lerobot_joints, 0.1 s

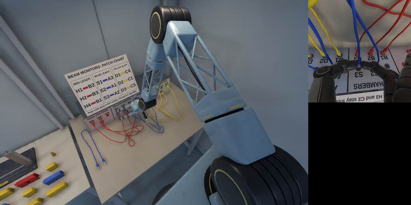R joints 20 67 9 109 -13 -32 -91, 781 -100 101, 63 6 -78, 5 99 11, 6, tips 0 -18 158, 30 126 156, 0 12 160, -30 126 156. Torso joints 818. Camera 142 217 952, 51 -42 -75, -64 -77 0
{"j1.pos": 20.2, "j2.pos": 66.6, "j3.pos": 9.3, "j4.pos": 108.9, "j5.pos": -12.8, "j6.pos": -32.0, "j7.pos": -91.1, "grip.pos": 4, "thumb_x.pos": 0.0, "thumb_y.pos": -17.5, "thumb_z.pos": 157.8, "index_x.pos": 30.3, "index_y.pos": 125.8, "index_z.pos": 155.9, "middle_x.pos": 0.0, "middle_y.pos": 11.8, "middle_z.pos": 160.0, "ring_x.pos": -30.3, "ring_y.pos": 126.0, "ring_z.pos": 155.5, "t1.pos": 817.5}

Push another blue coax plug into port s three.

{"j1.pos": 19.5, "j2.pos": 66.9, "j3.pos": 9.0, "j4.pos": 107.9, "j5.pos": -12.2, "j6.pos": -31.6, "j7.pos": -90.9, "grip.pos": 0, "thumb_x.pos": 0.0, "thumb_y.pos": -2.4, "thumb_z.pos": 148.8, "index_x.pos": 30.3, "index_y.pos": 126.2, "index_z.pos": 155.6, "middle_x.pos": 0.0, "middle_y.pos": -12.4, "middle_z.pos": 142.8, "ring_x.pos": -30.3, "ring_y.pos": 126.2, "ring_z.pos": 155.4, "t1.pos": 817.6}
